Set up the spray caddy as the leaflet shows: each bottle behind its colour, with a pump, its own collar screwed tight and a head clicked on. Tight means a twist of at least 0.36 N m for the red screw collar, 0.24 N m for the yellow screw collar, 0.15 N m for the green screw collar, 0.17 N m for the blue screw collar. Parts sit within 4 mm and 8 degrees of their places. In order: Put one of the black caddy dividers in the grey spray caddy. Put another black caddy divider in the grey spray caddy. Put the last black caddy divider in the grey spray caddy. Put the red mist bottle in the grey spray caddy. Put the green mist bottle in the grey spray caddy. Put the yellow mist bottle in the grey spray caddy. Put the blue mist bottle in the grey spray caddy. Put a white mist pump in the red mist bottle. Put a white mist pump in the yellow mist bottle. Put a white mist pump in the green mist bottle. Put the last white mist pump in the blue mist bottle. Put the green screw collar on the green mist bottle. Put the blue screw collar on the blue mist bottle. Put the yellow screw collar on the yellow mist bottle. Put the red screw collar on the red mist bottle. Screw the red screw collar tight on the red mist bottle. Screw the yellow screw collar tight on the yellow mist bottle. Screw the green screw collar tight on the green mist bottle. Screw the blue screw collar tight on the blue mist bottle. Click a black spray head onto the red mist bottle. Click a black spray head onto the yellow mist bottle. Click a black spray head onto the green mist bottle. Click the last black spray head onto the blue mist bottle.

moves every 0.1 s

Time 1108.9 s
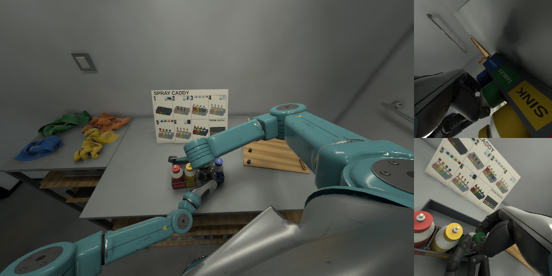C545 R498621336500600500523500597025t519526624i526562626m506569627e560566335 L498630335487507599401502487015t508473623i514428625m507455563e425591251 E468545

R506497500500488499500t498497500i499501499m500502499
R505497500500476499500t497492500i500509499m500507499
R503498500500460500500t497489500i499513498m500507499 Lt508486497
R502499500500450500500t497492500i498512497e548476492 Li503519495
R501500500499446500500t498498500i497509498 Li503518495
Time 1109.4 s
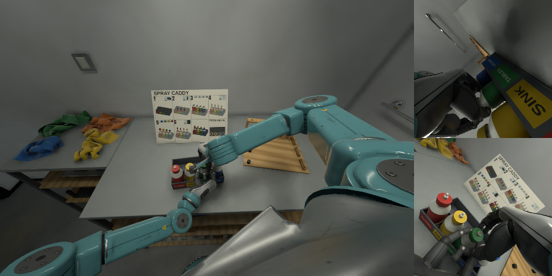C545 R499621336501600500470500595045t516516624i525576625m506576625e576559333 L497630336487507599401502486017t508474623i514429625m507455563e425591251 E468545

R500500501499445500500t499502500i499501500 Lt508486497
R500500501499446501500i500497501
R500500501499450501500e520477493
R500500502500458501500m500499500 Lt508484496i504519495
R500500502500465501500
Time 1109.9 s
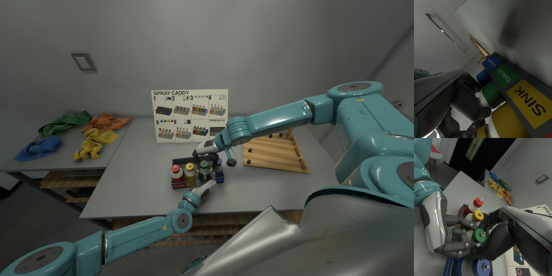C545 R499621335502600500404502527044t515518624i524577625m506577625e590547328 L497630336486507599401502486017t508475623i514430625m507455563e425591251 E468545

R500500501499467501500i500498501m501499500 Lt508482496i504520495
R500500501499467500500 Li504520494
R500501501500468500500
R500501501500468500500
R500501501499462500500m500498500e484514507 Lt508483496
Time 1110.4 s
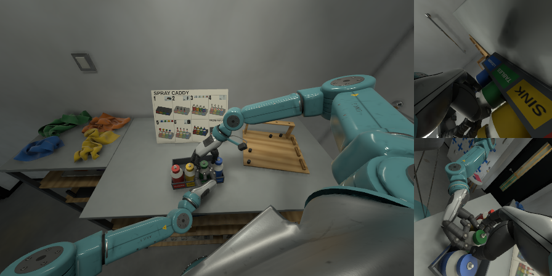C545 R499621336501600501403501474043t515518624i524575626m507577626e586545331 L497630336486507599401502486017t508475623i514430625m507455563e425591251 E468545

R500501500499453500500
R500501500499448500500i500501499
R499500501499446500500m500500499
R499500501499445500500m500501500e453504512
R500500501500446500500
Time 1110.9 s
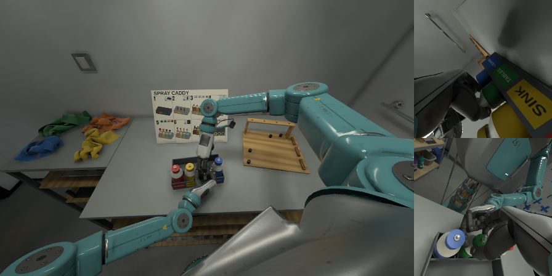C545 R499621336500600499474499403043t515518624i524576625m507575625e567551337 L497630336486507599401501486017t508475623i514430625m507455563e425591251 E468545

R500501502500446500500
R500502502501446499500e454496504
R500503502501455499500
R500505502501468499500m500499500e475495500
R501505501501483499500t500505500i500496500m500495500
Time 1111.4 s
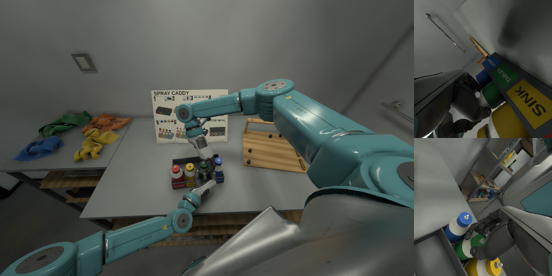C545 R499622335500600499550499413043t515518624i524576625m507575625e547551339 L497630336486507599401501486017t508475623i514430625m507455563e426591251 E468545

Rt500500501m500495500 Lt508482495
R501503502501501500500m500495500
R501503502500503500500i500496501m500495500
R501503502500504500500m500495500 Lt508481495i504521494
R500503503501506500500t500501499i500496500m500495500 Lt508480495i504522494
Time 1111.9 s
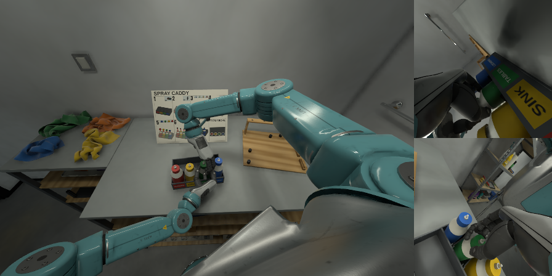C545 R499622335501600499548499412038t515517625i524573626m506567625e546550339 L497630336486506599401501486017t508475623i514430625m507455563e426591251 E468545

R500504503501518500500i500493500m500495500 Lt508479494i504523493
R501504502501536500500m500495500
R501503502501548500500i500494500m500495500e538500499 Lt508480495i504522493
R501501502501552500500i500495500m500499500
R500500502501552500500i500495500
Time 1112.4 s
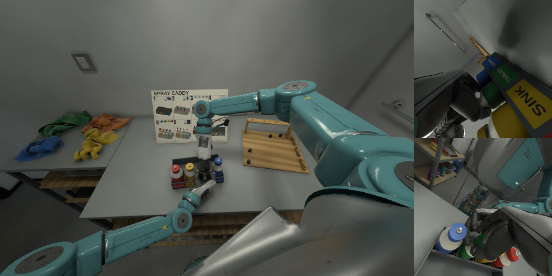C545 R499622335501600500486500401031t515518624i524563625m507565627e560551338 L497630336486507599401501486017t508475623i514430625m507455563e425591251 E468545

R500501503501552500500i500495500e546496491 Lt508482495i504520494
R500501503501552501500i500495500 Lt508482496
R500501504501552501500i500495500 Lt508483496
R501501504500548501500t500502500i500499499m499495498e534491487
R501502504500542500500t500509499i499496498m499491497
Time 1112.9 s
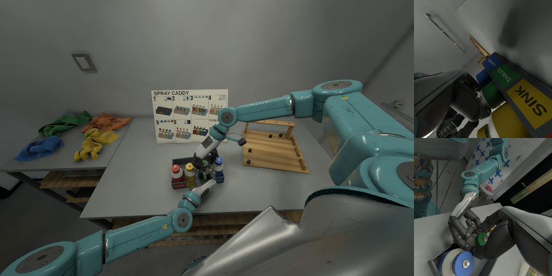C545 R499622335501600499409501459031t515519624i524559626m507570627e582548333 L497630336487507599401501486017t508474623i514429625m507455563e426591252 E468545

R501502505501538500500t501516497i498493497m499487495
R502502505501535500500t501519496i498490496m499485494
R503502505501534500500t501513497m499486495
R503502505501533500500i498491497 Lt509483496i504522494
R504502505501534500500t500508498m498485495
